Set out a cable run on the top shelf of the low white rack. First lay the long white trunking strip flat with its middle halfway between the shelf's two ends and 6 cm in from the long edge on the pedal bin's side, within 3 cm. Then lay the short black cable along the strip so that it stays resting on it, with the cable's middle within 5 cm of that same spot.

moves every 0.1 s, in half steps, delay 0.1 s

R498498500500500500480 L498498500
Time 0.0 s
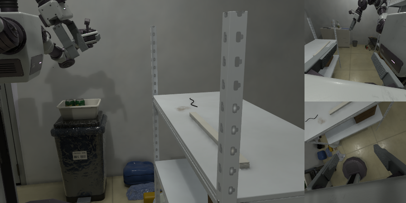C514 R449514448543590509501509400104e373453400 L425508559510507401403521491104e368535661

R509504492501502496500
R525512481505508491500
R547522465509512484500e507550470 L498500498
R564528450514518477500e506570464
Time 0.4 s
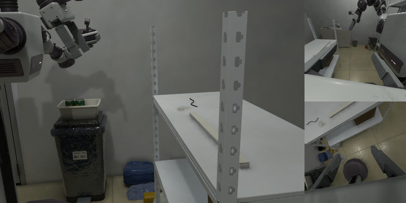C514 R452515446546588509498511401084e374455398 L425508560510507401403521491104e368535661

R577532440515522473500e513594457
R584536436515524471500e523610457
R590538433513526469500e525604467
R596536432509528470500
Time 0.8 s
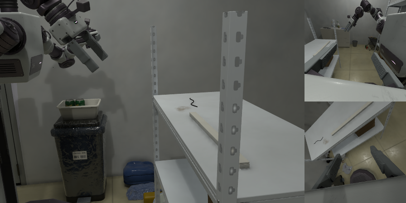C514 R468522434562578511487523404084e377472391 L425508559510507401403521491104e369535661

R598534432505528471500
R598534432501530471500
R600532433497530472500
R600530435492532475500
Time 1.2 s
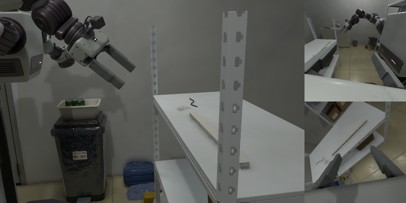C514 R488530421576565500474531408084e382485388 L425508559510507401403521491104e368535661

R599528442488532476500
R597528450484534477500
R592524459482534479500
R588522470480536481500
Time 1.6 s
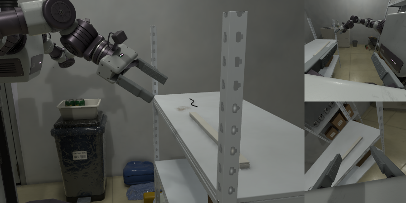C514 R507536410583552479460528413084e395499388 L425508559510507401403521491104e368535661

R582522481479536485500
R574524495480538489500
R569526510484540493500
R561528526489542496500
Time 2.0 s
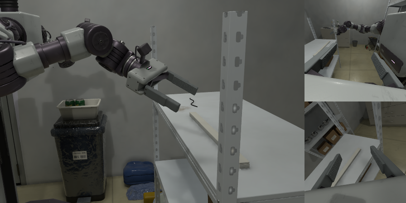C514 R523541407578541454442522421084e415518397 L425508559510507401403521491104e368535661

R552532540494542501500
R540532552497540507500
R529534560504540509500
R519534564508538513500
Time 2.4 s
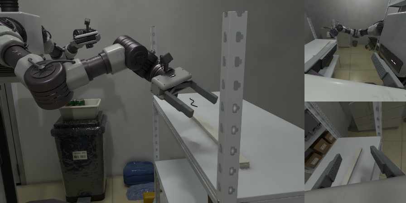C514 R534548415562541433423518439084e435530416 L425508559510507401403521491104e368535661

R514536567511538516500
R508534570513536518500
R504534570513534518500
R502532569513532518500
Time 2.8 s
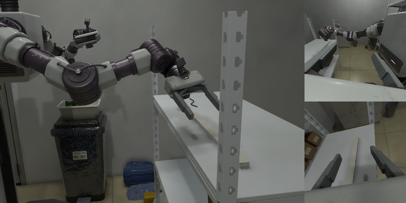C514 R537556428538553424408512462084e450534440 L425508559510507401403521491104e368535661

R499528561513528518500
R497522551511524514500
R497518539508518511500
R497512529506512509500
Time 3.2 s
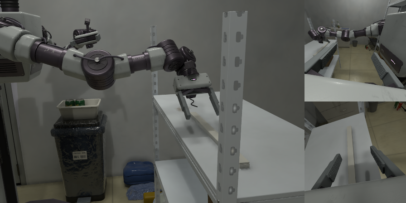C514 R537561439517562423402503480084e458527458 L425508559510507401403521491104e368535661

R497506517505508505500
R495502509
hold
hold
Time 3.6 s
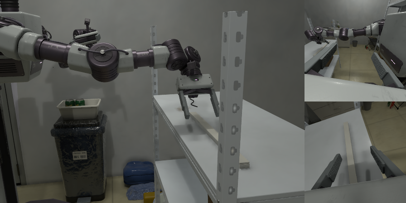C514 R537563443511564424401500486084e461522465 L425508559510507401403521491104e368535661

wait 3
R496498499
R493498497
hold
hold
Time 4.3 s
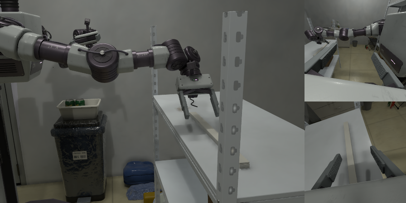C514 R537563443512564424401501485084e461523465 L425508559510507401403521491104e368535661

R496498499
hold
R498500498500500502512
R498512490
R501526484
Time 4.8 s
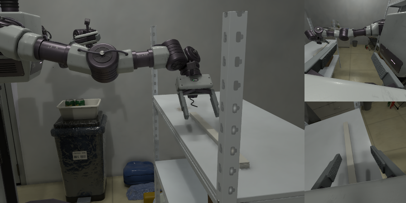C514 R537563442511564424401500485088e461523465 L425508559510507401403521491104e368535661

R500540478
R502544477500500500500
R501540482
R500530488
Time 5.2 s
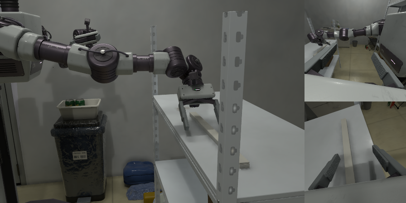C514 R538571438510564424401499486096e461523465 L425508559510507401403521491104e368535661

R497522492
R495516495500500500485
R497512494
R497506494500500500473
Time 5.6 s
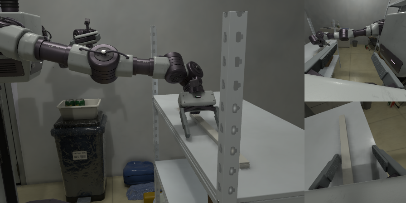C514 R538576437510564424401499486091e461524466 L425508559510507401403521491104e368535661

R497502494
R495502495500500500474
R495502495
R495502495500498500478
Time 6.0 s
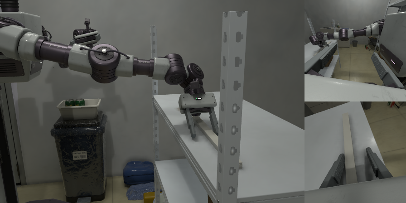C514 R538577436510564424401499486056e461523467 L425508559510507401403521491104e368535661

R497502492
R497502492
R495502493
hold
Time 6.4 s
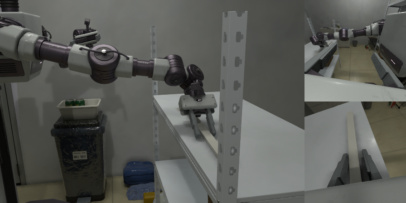C514 R539577435511564424401499485038e461524467 L425508559510507401403521491104e368535661

hold
R496498501502500500462
hold
hold
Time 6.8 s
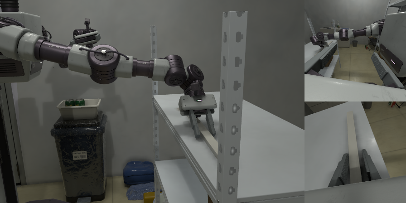C514 R539578435511564424401499485033e461524466 L425508559510507401403521491104e368535661

hold
hold
hold
hold
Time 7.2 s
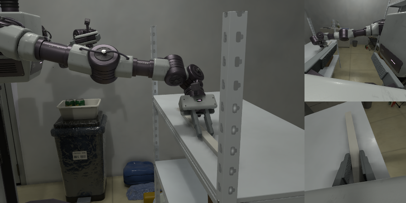C514 R539578435511565424401499485024e461524466 L425508559510507401403521491104e368535661

hold
R494494499
R494484499
R494472499
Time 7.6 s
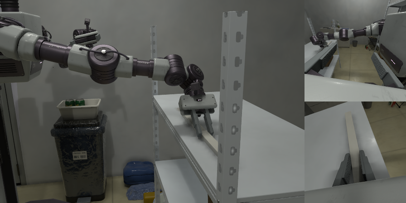C514 R539577435511565424401499485024e461524466 L425508559510507401403521491104e368535661

R494466501
R494466503
R493470507
R494474509
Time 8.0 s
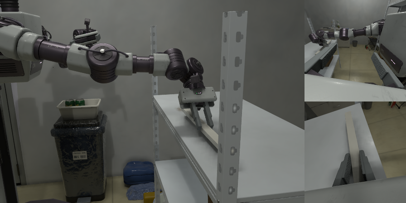C514 R538571436511565425401499485024e461523464 L425508559510507401403521491104e368535661

R493484507
hold
hold
R496498499
hold
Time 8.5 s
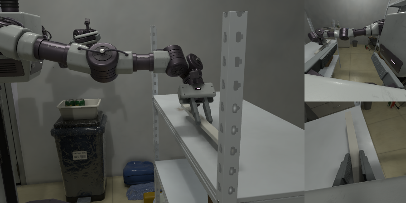C514 R538569437511565424401499485024e461522464 L425508559510507401403521491104e368535661

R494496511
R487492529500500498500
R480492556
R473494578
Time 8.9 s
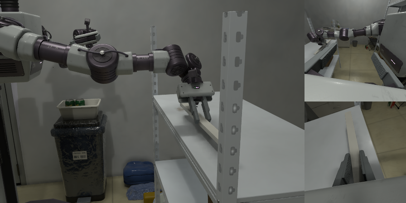C514 R537568440512564424401500485024e461523464 L425508559510507401403521491104e368535661

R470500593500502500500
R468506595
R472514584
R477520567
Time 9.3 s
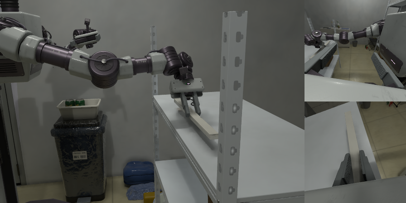C514 R532569458511564424401500485024e460529471 L425508559510507401403521491104e368535661

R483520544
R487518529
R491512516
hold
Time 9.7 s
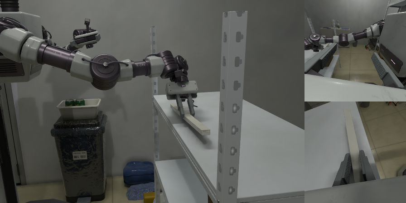C514 R529573467511564424401500486024e459532477 L425508560510507401403521491104e368535661

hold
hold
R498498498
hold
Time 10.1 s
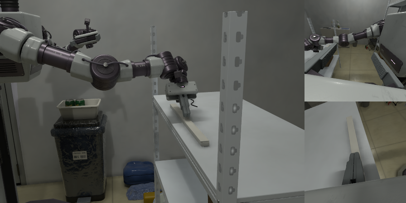C514 R529573468511564424401500486000e458532478 L425508559510507401403521491104e368535661

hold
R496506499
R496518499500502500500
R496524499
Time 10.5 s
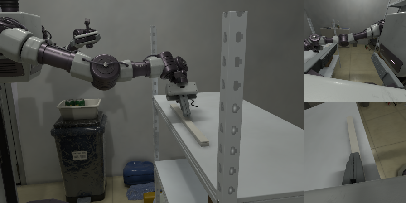C514 R529574468511564424401500486000e458532478 L425508560510507401403521491104e368535661

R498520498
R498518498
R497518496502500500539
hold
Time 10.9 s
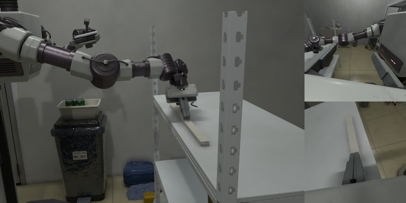C514 R529575468511563423401501487000e459531480 L424508560510507401403521491104e368534661

R497518496502500502500
hold
hold
hold
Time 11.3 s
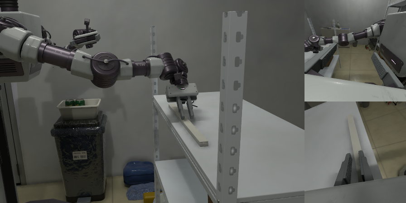C514 R530575469511563423401501487026e459531480 L424508560510506401403521491104e368535661

R492526491
hold
hold
R494514489
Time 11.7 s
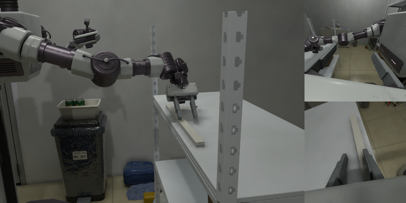C514 R530574469511563423401500486043e459530481 L424508560510507401403521491104e369535661

R496494491
R503478495504494497500
R514468508503482491500
R522470520501472486500
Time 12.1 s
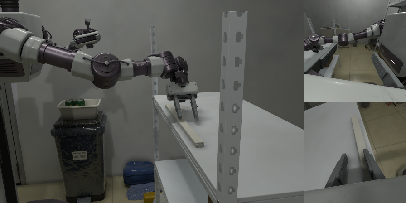C514 R530572468513564424401500484045e459531479 L425508559510507401402520491104e369535661

R525478528501466484500
R530482529499462484500
R532484529500462486503
R532482531498462486500
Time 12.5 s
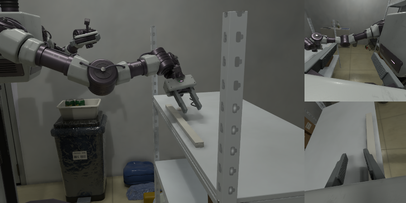C514 R536568474537561430408510461045e457536474 L425508560510507401403521491104e368534661

R530480531495460485505
R528480532495460485500
R528482532493462485503
R528480532494462487500
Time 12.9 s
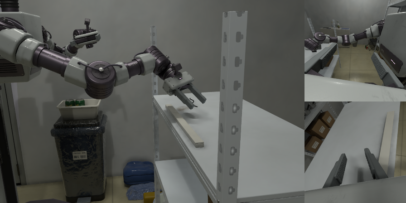C514 R542564481560555441423517438052e456537468 L425508560510507401403521491104e368535661

R526480534492462487503
R524478534490460490500
R522478535488460490503
R520478535488460490500
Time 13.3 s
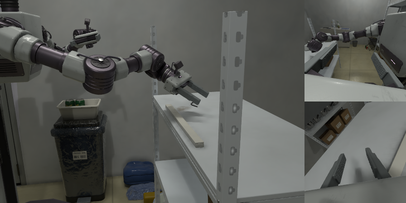C514 R548561488577545456443518420058e458531460 L425508560510507401403521491104e368535661

R518480535488462492503
R517480536486462492500
R515480536487462494503
R513480538485460497500
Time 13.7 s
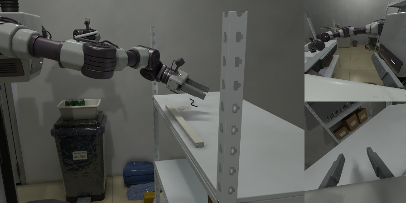C514 R552557495589537474467513406065e459519453 L425508559510507401403521491104e368535661

R511480537486460499500
R509480537484460499500
R506482535484462499500
R505484538484462501500
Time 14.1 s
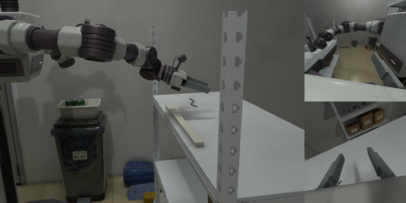C514 R554554503594534494493502400066e460507449 L425508559510507401403521491104e368535661

R502484536482462503504
R500484535483460505500
R498484535483460505500
R496486535485462507497
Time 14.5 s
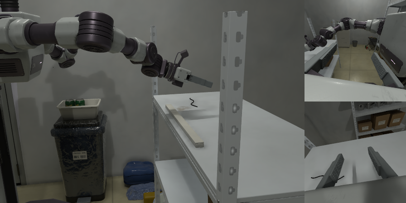C514 R555551510592537514519490402070e460499446 L425508559510507401403521491104e368535661

R494488536485462509500
R491488532486462511500
R491490532484462513500
R489488530484462513500
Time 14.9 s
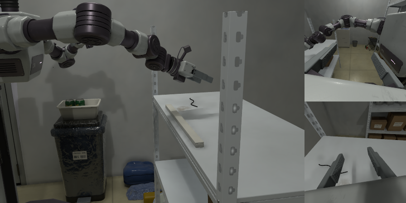C514 R554549517583544533544482412067e459494445 L425508559510507401403521491104e368535661

R487490531486464515500e504470520
R485488529488464514500e504468524
R485490529489464516500e505474530
R483490527489462516500
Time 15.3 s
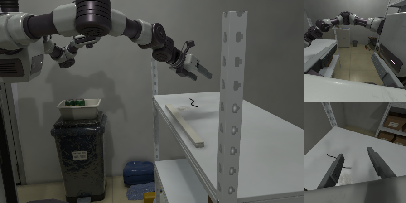C514 R552547523569555547566480428067e459488447 L425508559510507401403521491104e368535661

R481490528489462518500
R480490526489464518500
R481488528491464518500
R478490526493464519500
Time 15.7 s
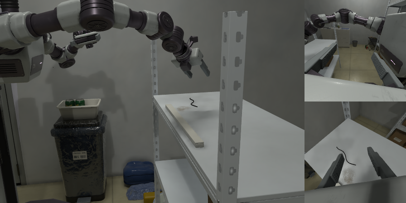C514 R549546529548566557584484448067e460484454 L425508559510507401403521491104e368535661

R478492524493464519500
R480490522495466519500
R481490520497470515500
R484492515498476513500
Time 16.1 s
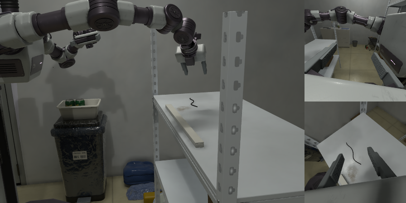C514 R545544534525573563595494470067e462483467 L425508559510507401403521491104e368535661

R484494511498482511500
R487494506499488508500
R490496502
R493498497500498500500
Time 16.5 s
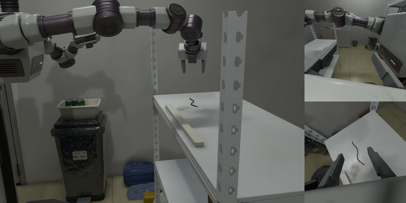C514 R543543536513575564598500481067e463487480 L425508560510507401403521491104e368535661

hold
R495498497
R495498493500500500515
R489498473500498500500
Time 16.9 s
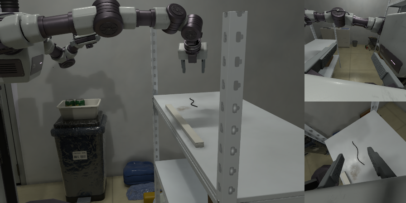C514 R543543536513575564598500481067e463488481 L425508559510507401403521491104e368535661

R483496450500494500500
R474492423500490500500
R469494406500486500500
R465494393500482500500
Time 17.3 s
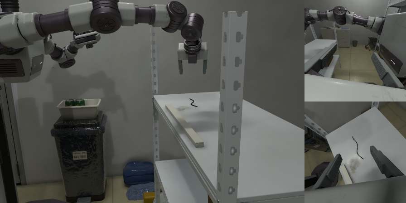C514 R541542526510576565599499486082e463485473 L425508560510507401403521491104e368535661

R464494391500480502500
R464492389500478502500
R464494391500478500500
R462494391500480500500
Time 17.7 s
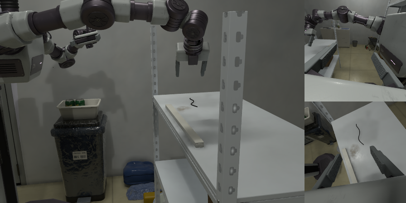C514 R535541505501576566600500499082e461482459 L425508559510507401403521491104e368535661

R465494396500482500500
R470494410500484502500
R475496425500488502500
R480496443500492500500
